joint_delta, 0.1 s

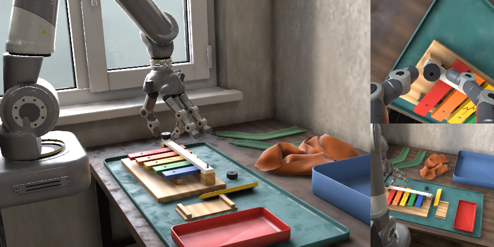R joints 6 7 30 129 -18 53 70, 415 151 846, 0 0 -100, 55 -84 0, 41, tips 0 -33 176, 30 123 159, 0 31 178, -30 125 157. Torso joints 605. Camera 22 -1067 1197, 34 91 -25, 93 -36 -5

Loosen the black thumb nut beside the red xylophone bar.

R476498474500505499731501t500500500i500502498m500500500r500500500
